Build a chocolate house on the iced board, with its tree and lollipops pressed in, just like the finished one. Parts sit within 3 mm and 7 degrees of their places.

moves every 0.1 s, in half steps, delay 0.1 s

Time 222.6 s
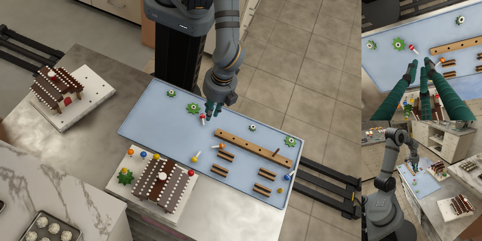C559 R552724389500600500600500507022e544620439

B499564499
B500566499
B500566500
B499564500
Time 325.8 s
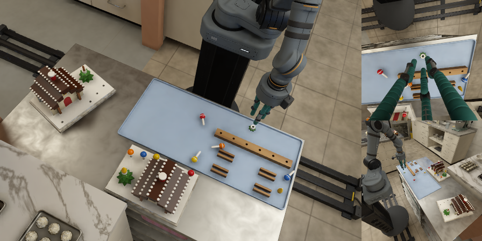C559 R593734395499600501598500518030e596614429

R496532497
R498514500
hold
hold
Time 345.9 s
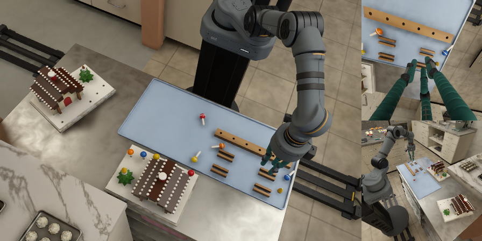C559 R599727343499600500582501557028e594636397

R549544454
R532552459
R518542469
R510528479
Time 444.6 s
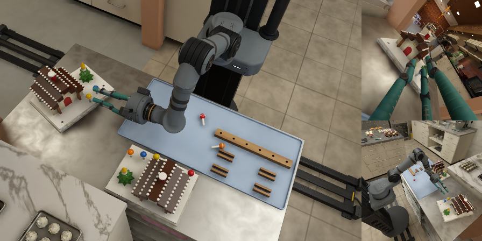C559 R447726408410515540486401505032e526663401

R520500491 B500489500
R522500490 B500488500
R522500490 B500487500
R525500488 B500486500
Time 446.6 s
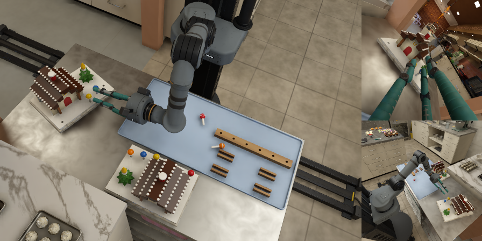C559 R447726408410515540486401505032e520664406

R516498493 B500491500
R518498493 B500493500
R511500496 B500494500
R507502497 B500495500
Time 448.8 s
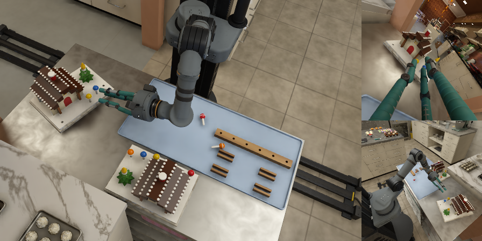C559 R454725406410526534483405526028e527655413

R541494489465500494500
R543494489465502492500
R543494489465502490500
R541494489465502490500
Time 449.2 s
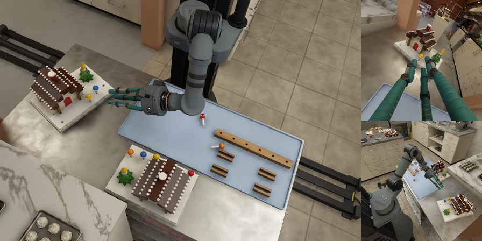C559 R462724404411537527479415547028e532649419

R541496489465504492500
R541496489465506490500
R543494487466506488500
R541494487466506488500
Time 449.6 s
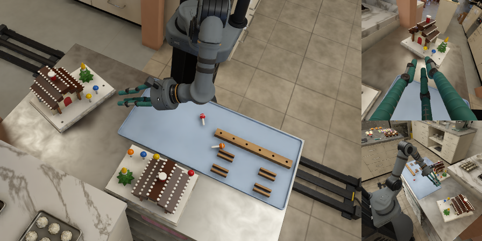C559 R471723401415549517475432569028e537642427

R541494487468508486500
R543496487468508486500
R543496489468508486500
R542496491468510484500
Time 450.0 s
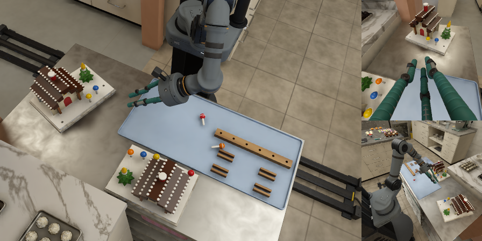C559 R481721398421561506473457586028e541635438

R543496489469510482500
R543498489471510482500
R542498491470512484500
R543498489471514482500
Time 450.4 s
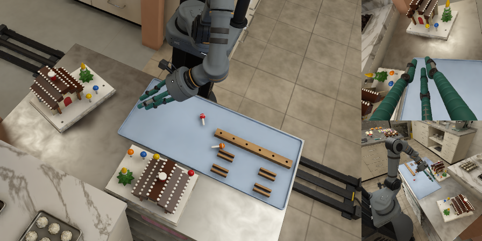C559 R490721396428570497475478595028e543632444

R543498487471512481500
R543498487473512479500
R543498487473514479500
R543498487473514479500
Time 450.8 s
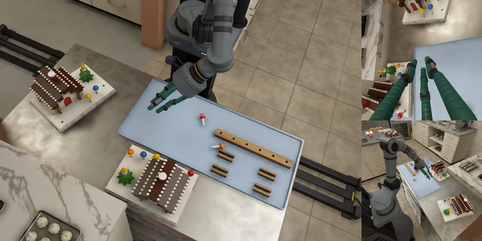C559 R500720394439578487485505599028e544630453

R543500489475514479500
R543500489476516477500e509496528
R543502489476516475500
R543502489478514476500
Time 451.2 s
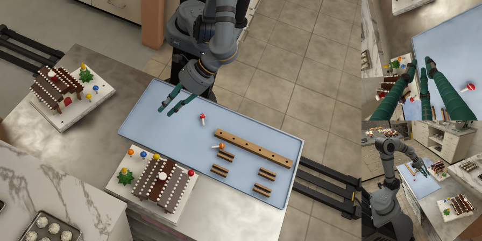C559 R508720391448583479497523597028e545629458

R543502489478514476500
R545504490478516476500
R547506490480516474500
R545504488483516472500
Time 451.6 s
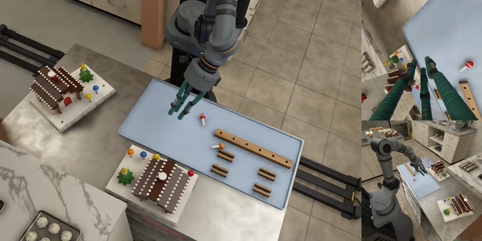C559 R518720389461587469514539591028e546628463

R543504487483516472500
R545504488483518472500
R548502491484520475500
R548504491486522475500
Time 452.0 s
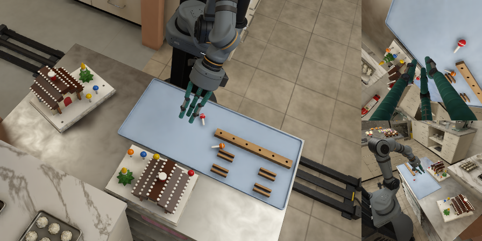C559 R528721386474588462534546582028e546628467

R548504491488524475500
R549506489488526475500
R551506489490526478500
R551508489491528480500
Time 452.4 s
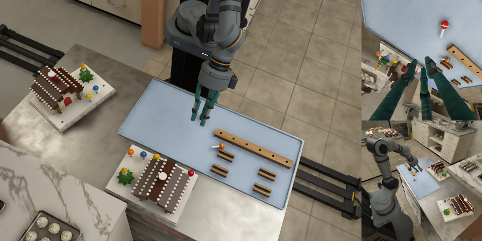C559 R538722384482588457556545569028e548628467

R549506487493530482500
R549508489495532485500
R551510489495532485500
R553510489493532484500
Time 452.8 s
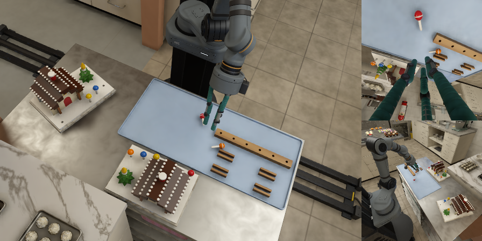C559 R549724382484588456576539552028e555628465

R553510489493532484500
R549518489495530485500
R541524489495528485500
R523516494496516491500
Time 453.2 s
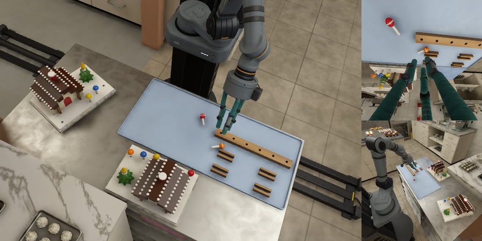C559 R561727379484589457591530528028e564631459

R508504499
hold
R500500500500500498500
hold
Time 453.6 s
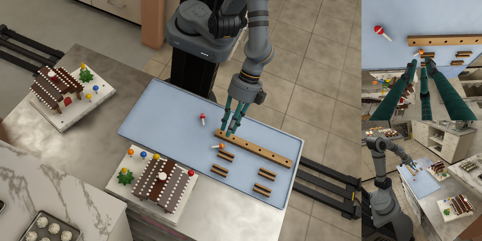C559 R563729378484588456593528523028e564631459

R500500500500500500500
hold
hold
R499532496499508496500
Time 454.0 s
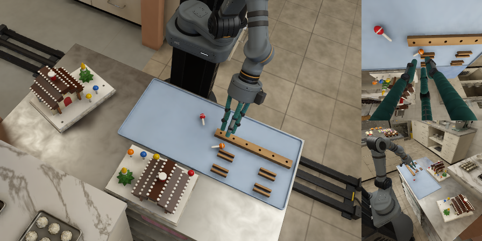C559 R563729378484588456593528523028e564631459

R497560491497514493500
R499558494497512493500
R500536498499508496500
R500514500
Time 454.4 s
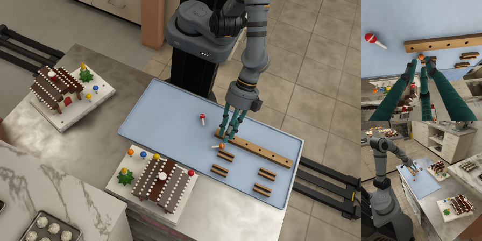C559 R563738377484589456596525516028e567634454

hold
hold
hold
hold
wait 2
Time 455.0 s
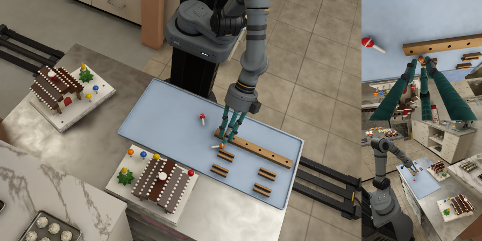C559 R563740377484589456596524514028e567634453

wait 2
R498506500500502500500
R496514497
R495516495
R497516493
R497516493498500500500
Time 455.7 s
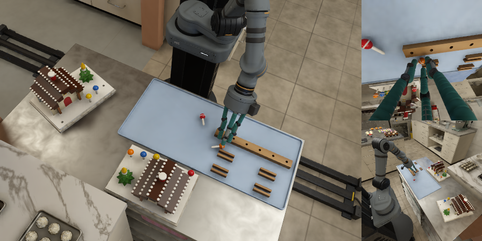C559 R562742376484589456596524513028e568636450

R497516493
R497514491
R497512491
R497508495
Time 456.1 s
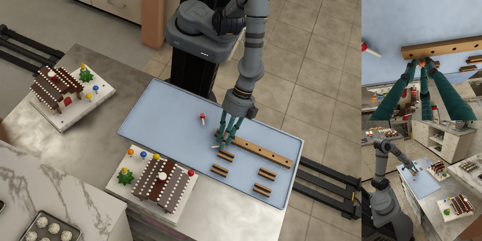C559 R561745375484588456596524513028e568638448

hold
hold
hold
hold
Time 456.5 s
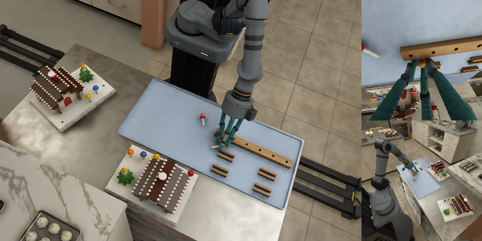C559 R561746374484588456596524513028e568638447

hold
hold
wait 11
R500500500500500500485
hold
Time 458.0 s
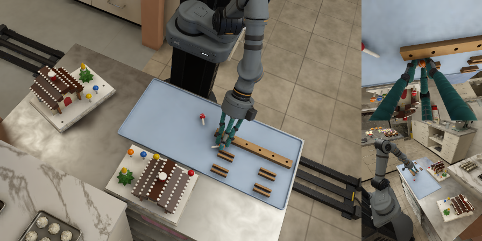C559 R561746374484588456596524513028e568638447

hold
hold
hold
hold
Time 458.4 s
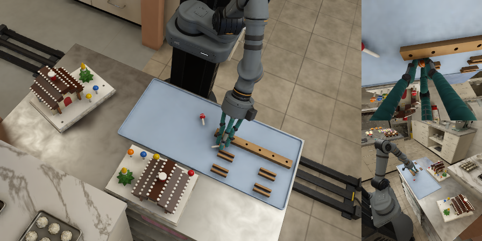C559 R561746374484588456596524513023e568638447

hold
hold
hold
hold
hold
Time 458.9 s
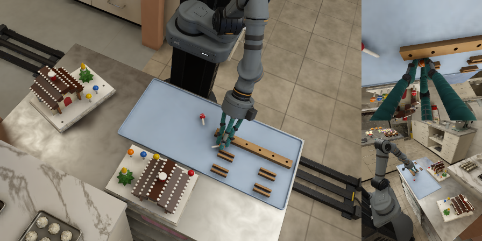C559 R561746374484588456596524513023e568638447

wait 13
R500498500
R500496500
R500494500
R500492502
R502490502
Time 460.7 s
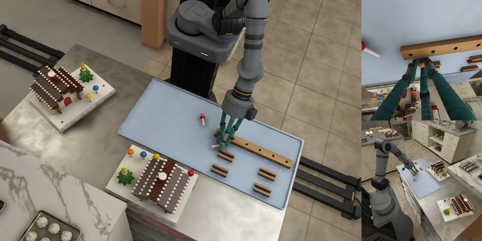C559 R561746374484588456596524513023e568638448

R502488502
R502492502
hold
hold
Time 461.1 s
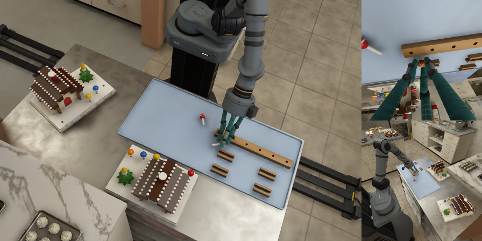C559 R561744375484588456596524513023e568637449

hold
hold
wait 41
R500488502
R501474504
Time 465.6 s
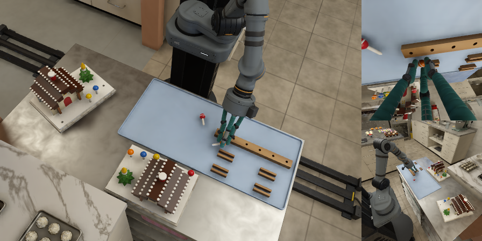C559 R561744375484588456596524513023e568637449

R503452509502494502500
R502436513503488507500
R497436516504482509500
R489444516506478511500
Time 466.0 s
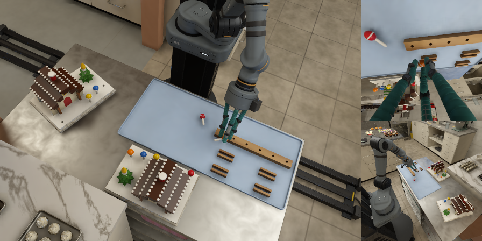C559 R562734377484588455595526517023e565632455

R475462516506474513500
R464480518506472513500
R458490519506472513500
R456492518506474513500
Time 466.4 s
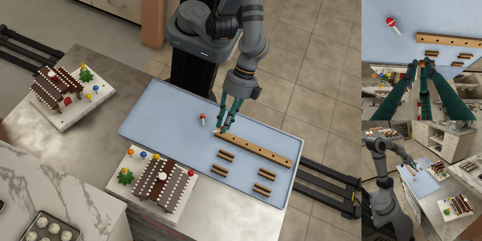C559 R557725380484588455587534535023e559629463

R456492518505474515500
R456494520505472515500
R458494521506472513500e478496522
R456494520508474514500
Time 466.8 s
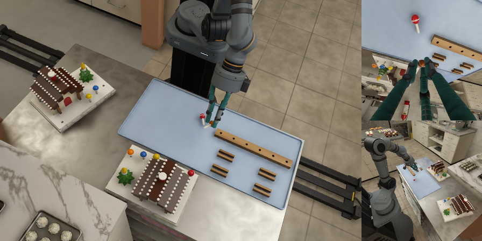C559 R547723385484588455572541556023e552628469

R456492520507476516500
R458492521509476518500
R458494519511478520500
R458496519511478520500
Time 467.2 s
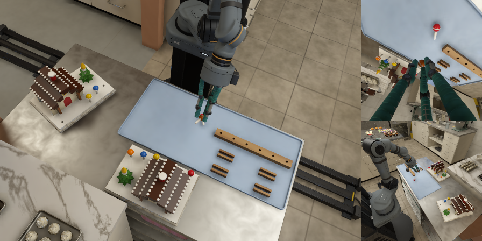C559 R538722389483588457557545569023e548627473

R458494517511480520500
R460492517513480521500
R460494517514482521500
R460496517516484521500
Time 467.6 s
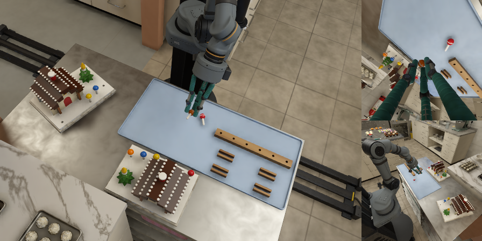C559 R528720394475589461536545582023e545628474

R462496518516486523500
R464494518516486523500
R464496518516486523500
R463496516518488522500
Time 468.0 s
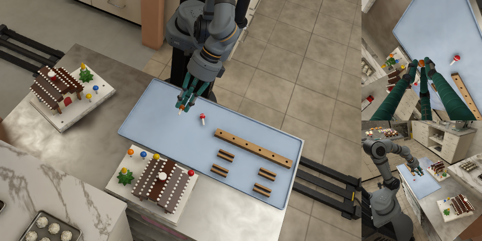C559 R520719397464588469519540590023e545627473

R463498516520488522500
R462498518521486520500
R462498518519486520500
R462498518519486520500
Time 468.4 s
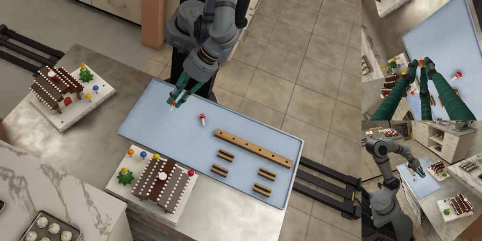C559 R513719401455586476505529596023e545627470

R464498518521488520500
R466498520523488518500
R464500520523488518500
R462500518523488516500
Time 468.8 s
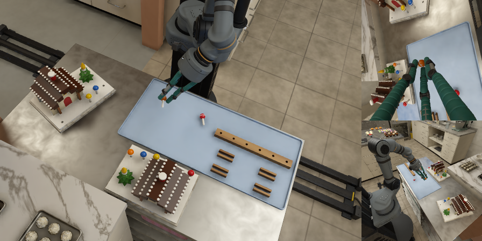C559 R505719405445582485493514599023e544628467

R462500518523488516500
R463502516523488516500
R464502518525488517500
R464502518526488515500
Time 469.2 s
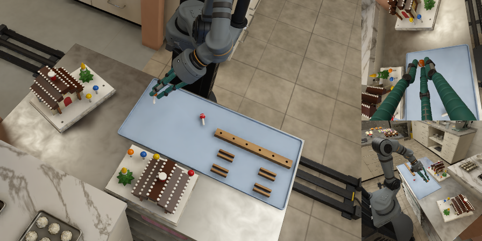C559 R497719409437577493483495598023e544628462

R464502518526490513500
R464502518526490513500
R464502518526490513500
R464504518526490513500
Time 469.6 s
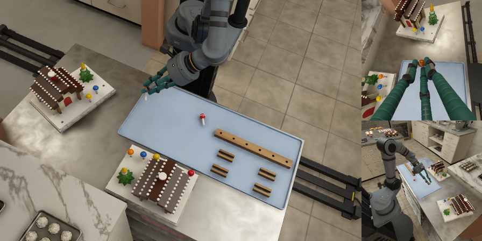C559 R489719412429571502476473593022e542629456

R464504518528490513500
R464502518528492513500
R464502518528494511500
R464504518529494509500
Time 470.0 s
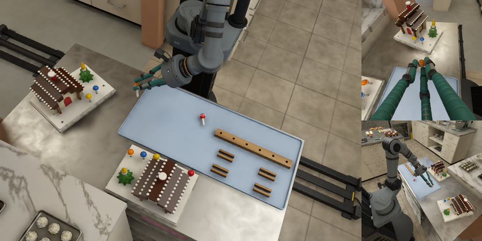C559 R480720417422561512474450582022e540631446

R465504516529492509500
R465504516529494509500
R466504518529494509500
R466504518529494507500
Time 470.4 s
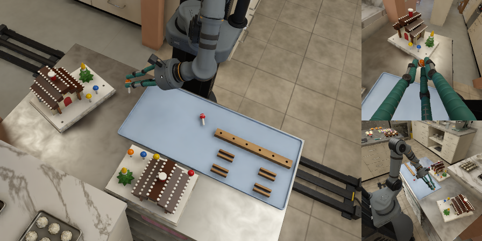C559 R474721420418554520474434570022e537634440

R464504518529496507500
R464506518529498507500
R465506516531498508500
R464506518531496506500
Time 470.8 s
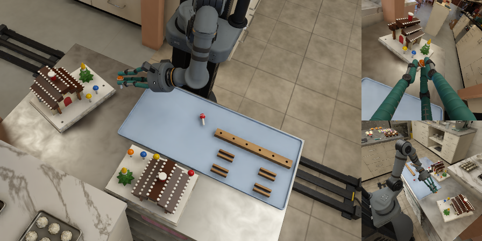C559 R465722425414542530476417550022e531640429

R464506520530498503500
R464506520530500503500
R464504518530500505500
R469504517528500505500
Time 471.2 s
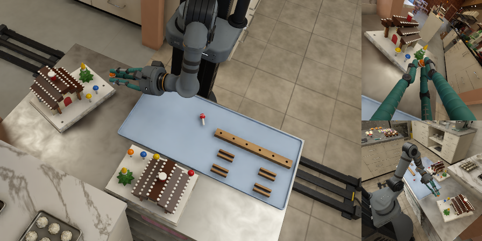C559 R458723428413533536478408532022e526644423

R482504511518500501500
R493502505
hold
hold
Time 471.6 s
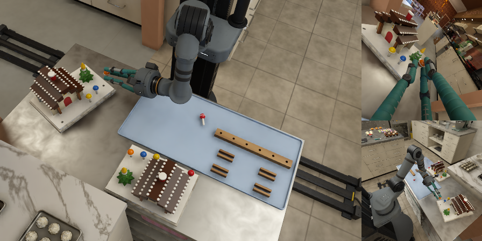C559 R453724431412526540480404519022e522649419

R487504506512500502500
R474510511522500504500
R472530511520500502500
R478548508510500500500
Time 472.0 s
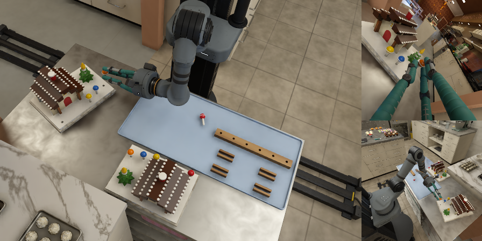C559 R450726432412521543481402509022e518655414

R487544506504500501500
R491532503
R496516501
hold
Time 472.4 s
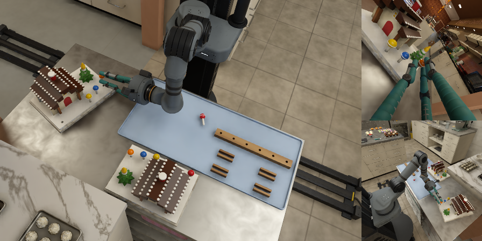C559 R447734433412519544482402506022e515662410

hold
hold
hold
hold
hold
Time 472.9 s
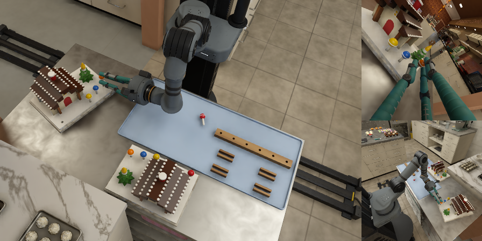C559 R447734433412519544481402506022e514662410

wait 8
R500502498
R501504496
R501504494
R501504496
R500506498
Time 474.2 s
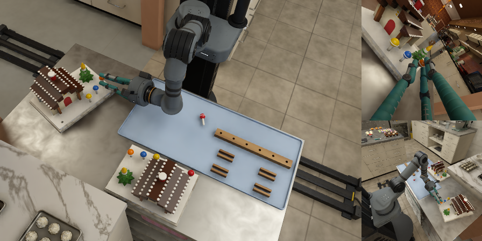C559 R447735432412519544481402506022e515663409

R500506500
hold
hold
hold
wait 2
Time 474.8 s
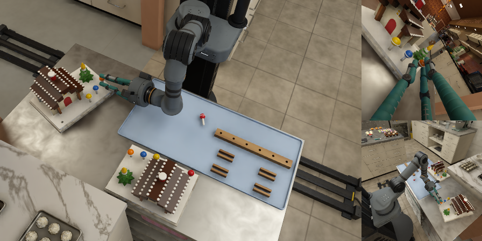C559 R447736432412519544481402506022e514663409

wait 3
R500502500
R500504500
R500506498
R502506498
R502506500
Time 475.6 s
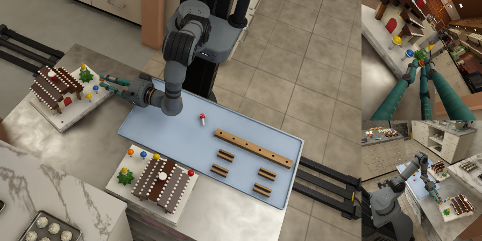C559 R447737432412519544482402506022e514665408

R500506500
R500508500
R500510500
hold
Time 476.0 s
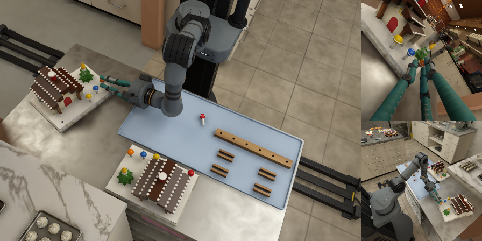C559 R447738432412519544482402506022e514666408

hold
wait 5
R502504500500500498514
R502504500500500498510
hold
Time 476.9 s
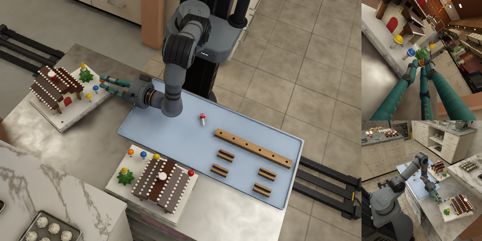C559 R447738432412519543482402507025e514666407

hold
R500498500
R500496500
R500496500
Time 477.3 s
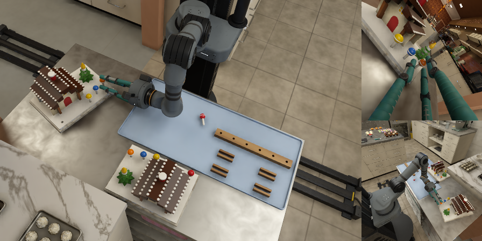C559 R447738432412519544482402507033e514666408

hold
hold
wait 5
R504498499
R509496496
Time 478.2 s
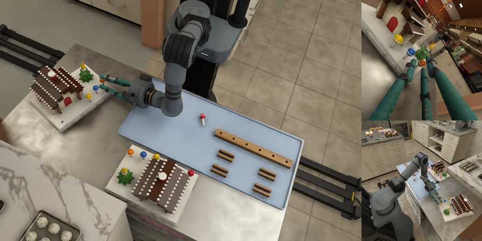C559 R447738432412519544482402507033e515665408

R511496494
R516496493
R529484485
R542468479
